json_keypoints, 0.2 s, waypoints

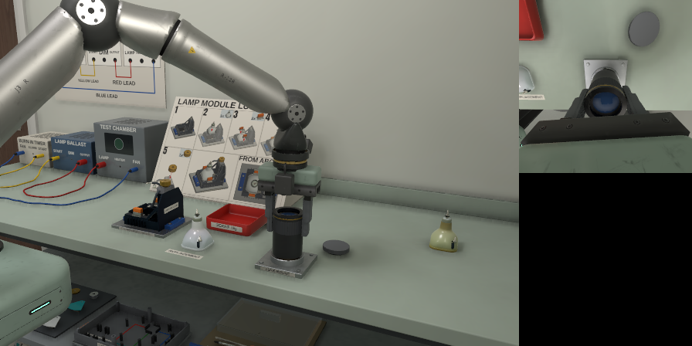R 463 425 78, 0 0 -100, 99 12 0, 58. Base. Camera 775 -348 405, -42 87 -26, 90 44 2
{"arm": {"points": [462.7, 424.6, 198.1, 423.9, 420.0, 78.0, 501.5, 429.6, 78.1]}, "base": [0.0, 0.0, 0.000]}

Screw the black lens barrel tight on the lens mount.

{"arm": {"points": [462.7, 424.9, 198.2, 428.6, 437.7, 78.2, 497.2, 412.4, 78.3]}, "base": [-0.1, 0.0, 0.000]}
